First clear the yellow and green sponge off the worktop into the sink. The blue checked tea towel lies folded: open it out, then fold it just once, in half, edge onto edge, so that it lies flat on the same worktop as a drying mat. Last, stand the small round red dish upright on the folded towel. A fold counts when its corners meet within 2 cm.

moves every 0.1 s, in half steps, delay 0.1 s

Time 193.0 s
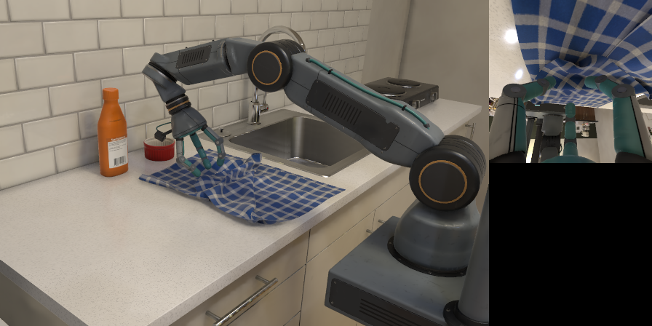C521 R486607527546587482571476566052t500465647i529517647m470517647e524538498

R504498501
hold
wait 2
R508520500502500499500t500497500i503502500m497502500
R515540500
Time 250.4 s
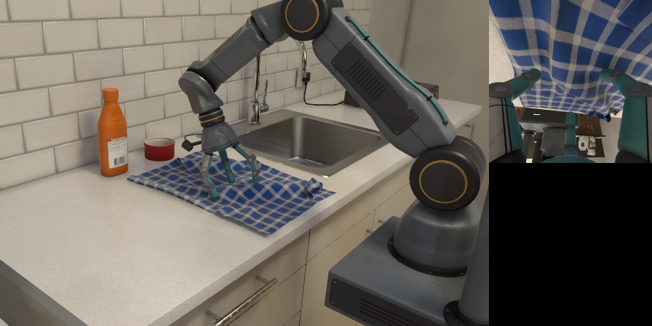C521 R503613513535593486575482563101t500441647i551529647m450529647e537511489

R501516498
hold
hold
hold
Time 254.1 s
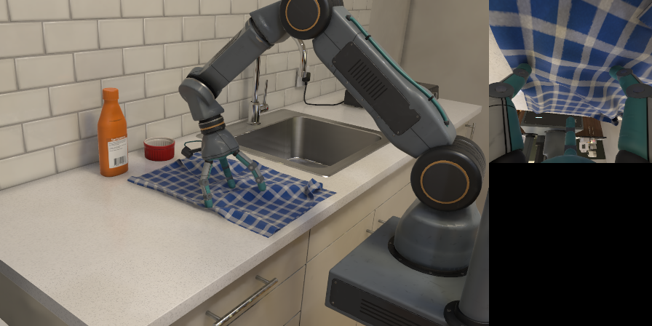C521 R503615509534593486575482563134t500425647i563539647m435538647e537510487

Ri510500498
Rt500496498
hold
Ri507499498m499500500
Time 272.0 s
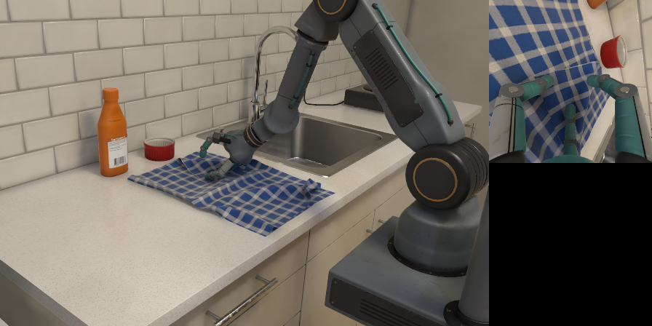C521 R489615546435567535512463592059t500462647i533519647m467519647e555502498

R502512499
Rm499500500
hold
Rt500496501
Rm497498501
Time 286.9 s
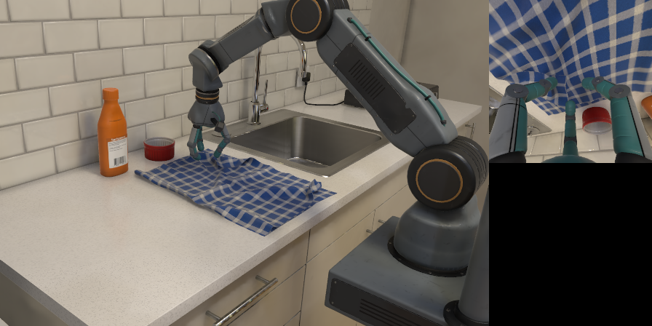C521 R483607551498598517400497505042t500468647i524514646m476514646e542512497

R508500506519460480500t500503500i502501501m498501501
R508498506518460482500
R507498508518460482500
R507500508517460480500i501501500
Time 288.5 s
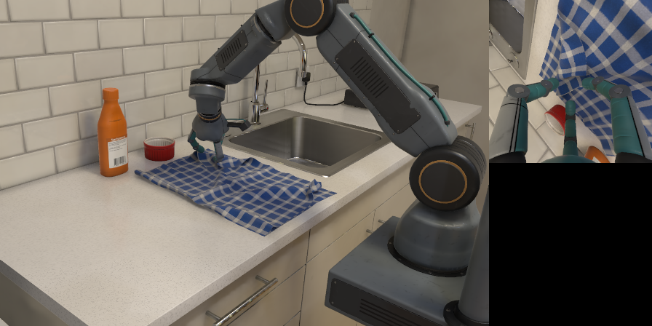C521 R488607557501580559451552431042t500471646i525515647m475514647e540508488

R508500506518460482500
R509500508518458482500
R511500507517458480500
R511502509517460480500
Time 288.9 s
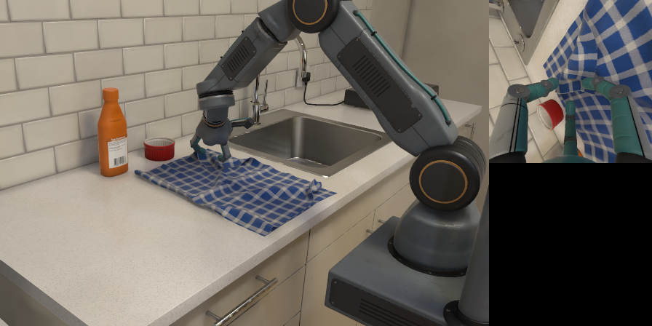C521 R488607559495575566472562427042t500471646i525515647m475514647e541507487

R509502508517460480500
R509500508518460482500
R509500508518458482500
R511500509518458482500
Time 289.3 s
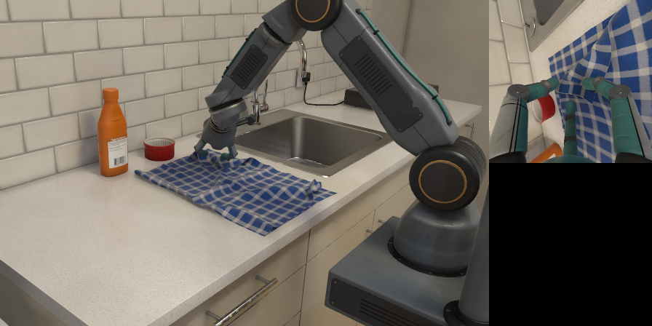C521 R490608560486568572500572431042t500471646i525515647m475514647e542505488

R511500509518462482500
R508500506511472488500
R502498501507486494500
hold
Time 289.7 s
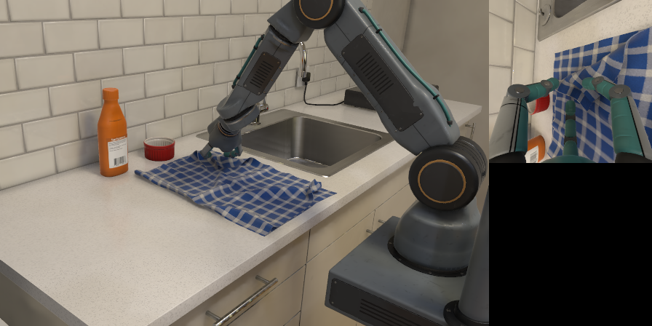C521 R491608562479564573518576438042t500471646i525515647m475514647e544505489

hold
hold
R502520501
R503540503
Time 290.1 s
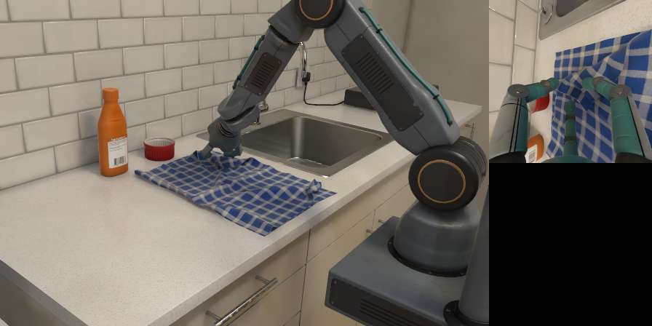C521 R491608562478564574518577439042t500471646i525515647m475514647e544505489

R503550503498500501500
R501542502
hold
R502510499
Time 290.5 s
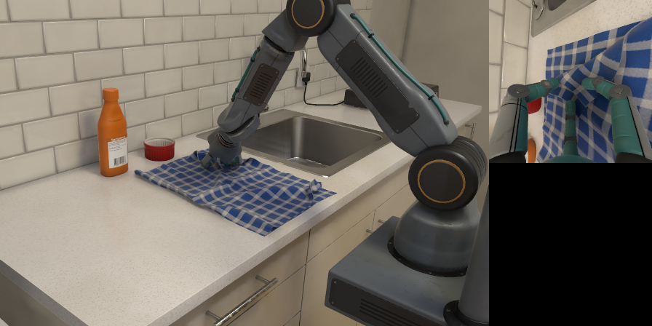C521 R491616562478565573518576438042t500471646i525514647m475514647e540510492

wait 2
Rm500501500
hold
Rt500502499i498500499m503499499
R502502499t500506498i492496497m509496497
Rt500501500i499500500m502500500
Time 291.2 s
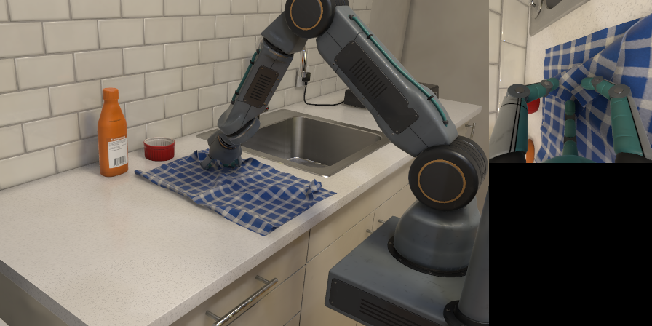C521 R491616562478565573518576438040t500471646i525513646m475513646e540510492

R502502499t500504499i494497499m506497498
Rt500499501i501501501m500501501
Rt500504499i495498499m505497498
R501500498t500502501i500500502m500501502
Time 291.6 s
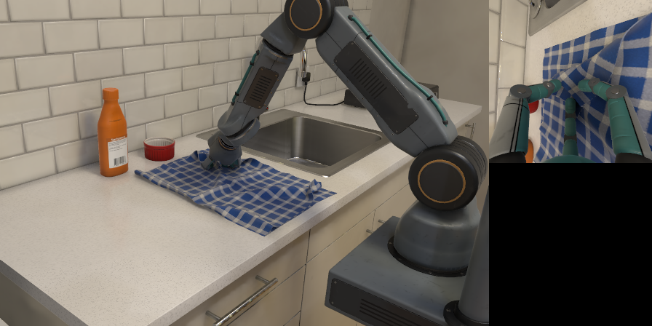C521 R491617562478565573518576438030t500475646i520511645m481510645e540510492

Rt500498501i502502501m498501501
Rt500503499i496498499m504498499
Rt500502501i500501501m499501501
Rt500503499i497499499m503499499
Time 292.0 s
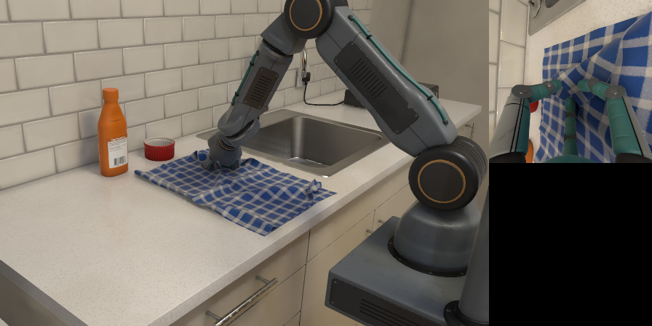C521 R491617561478565573518576438025t500478646i518510645m483509645e540510492

Rt500502501i500500501m499501501
R502500499t500502499i497499499m503499499
Rt500507497i491495496m509495496
Rt500501500i499500500m501500500
R502498499t500504499i495498498m504498498
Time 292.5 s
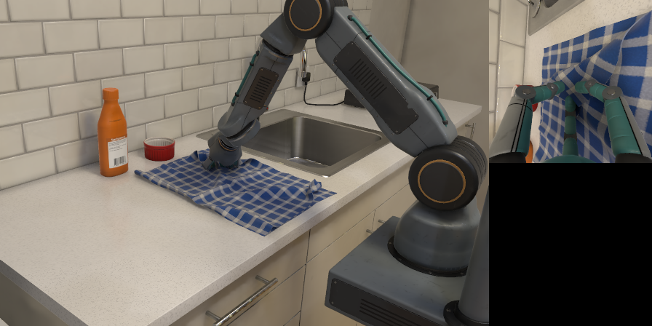C521 R491617561478565573518576438015t500483644i513507644m488507643e540510492

Rt500497501i503502502m497502502
Rt500502499i496498499m503498499
Rt500498501i502501502m498501502
Rt500504499i496498498m504498498
Rt500509497i491495495m509495495
Rt500499501i500500501m499501501
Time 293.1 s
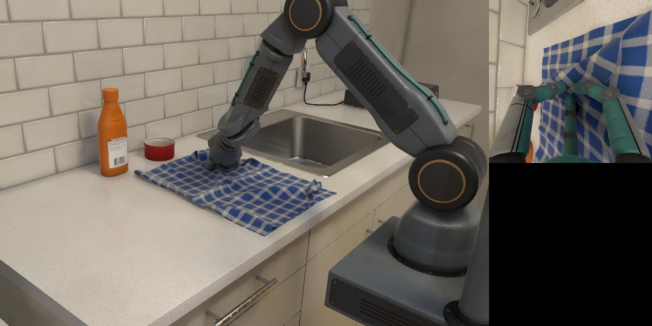C521 R491617561478565573518576438008t500486644i509505643m491505643e540510492

Rt500501500i497498500m502499500
Rt500494503i508505505m492505505
Rt500497502i506504503m494504503
Rm495503503
Rm498501501
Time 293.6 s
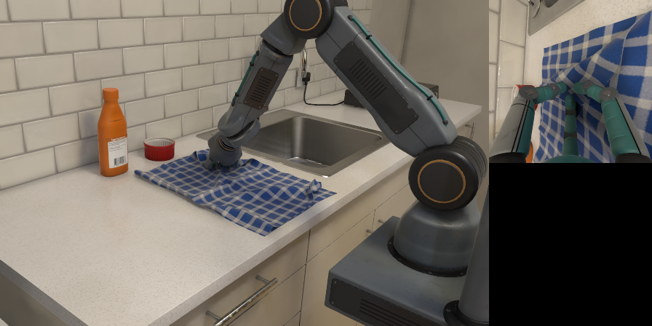C521 R491617561478565573518576438017t500483646i514508646m486508646e540510492

R502500499
hold
Rt500501500i499500500m501500500
R501502498t500505498i494497497m506497497
R501504498t500505500i497498500m503498500
R501504498t500503498i496498498m504498498
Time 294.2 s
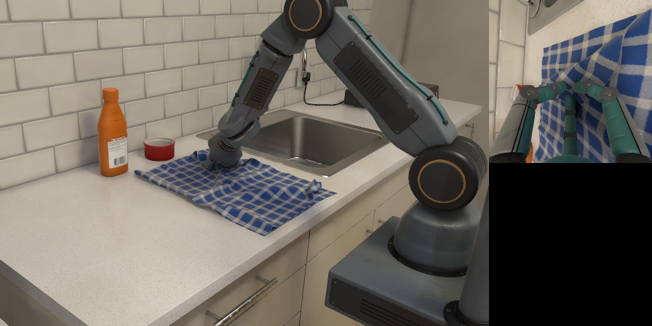C521 R491618561478565573518576438012t500485646i512507645m488507645e540510492

Rt500503501i498499502m502499502
R502502499t500501500i499501500m501501500
R501502498t500504498i495498497m506498497
Rt500504501i496499501m504499501
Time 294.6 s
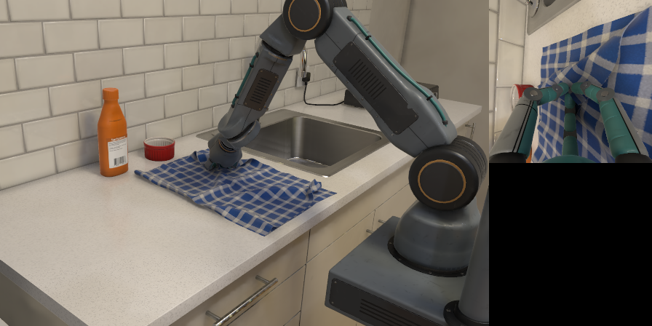C521 R491618561478565573518576438005t500489645i509504645m491504645e539511492

Rt500502501i498500502m502500502
R504500499t500502502
Rt500505500i495499500m505498500
Rt500506500
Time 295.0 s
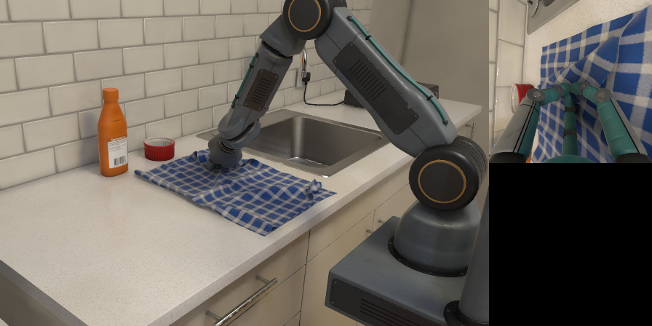C521 R491618560478564573518577438002t500490648i508503647m491504647e539510492

Rt500503499i494498499m507498499
Rt500501499i493498499m503500499
Rt500505498i495499498m506499497
Rt500511495i489496493m512495493
Rt500515492i484493489m519492489
Rt500516491i480491487m522490486
Rt500516491
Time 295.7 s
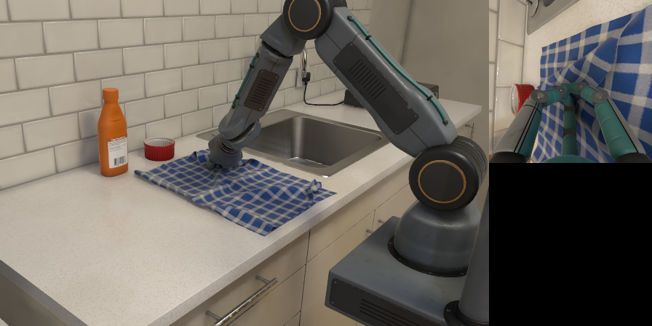C521 R491618560478564573518576438000t500493648i507501647m491503648e539510492

hold
R500500500
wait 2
R501492502
R500480506
R501470510
R501464510
R500470508
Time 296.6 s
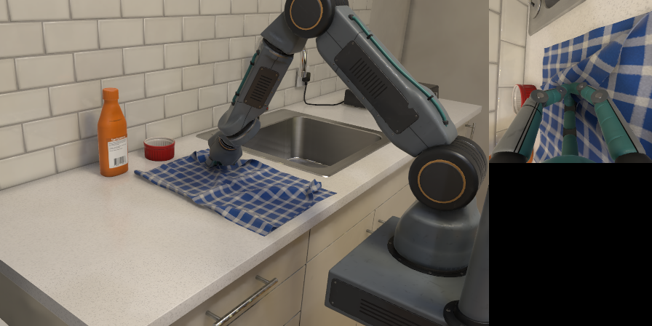C521 R491616561478565573518576438000t500493647i507502648m491503648e541509491

hold
hold
hold
R502496501498502501500
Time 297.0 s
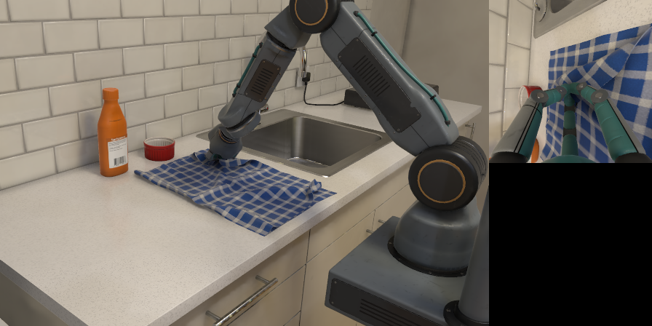C521 R491613562478565573518576438000t500493647i507502648m491503648e542507491

R502490508485506498500
R502482512472510498500
R501478516463512496500
R498476515461512497500
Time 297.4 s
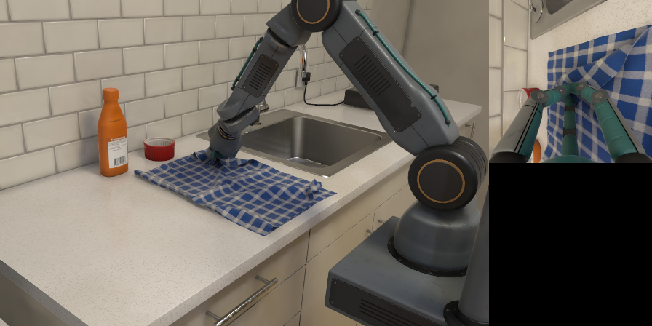C521 R491611563482571568516570430000t500493647i507502648m491503648e545506492

R496476516460512497500
R496476516458514498500
R497478518454516501500
R497482518454518501500
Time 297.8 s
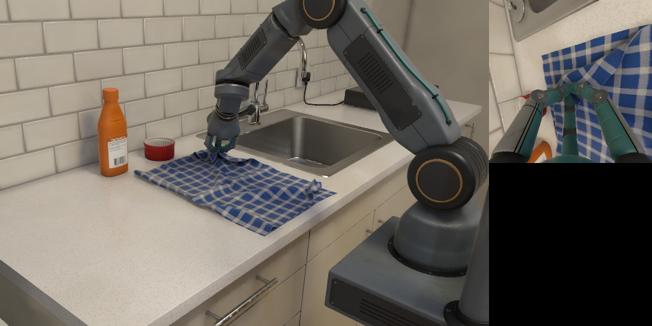C521 R491608566487584553512555417000t500493647i507502648m492503648e547505494

R497482520456520505500
R497484520457522509500
R500484521460524512500
R502486522462526511500
